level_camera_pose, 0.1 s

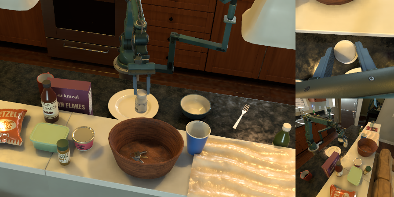R 28 1126 1306, 5 81 -58, -100 0 -9, 43. Camera 2308, 3 66 75, 100 -5 0
R507781577505581442400500491043

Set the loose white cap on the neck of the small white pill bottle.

R514792580510581442402500482033
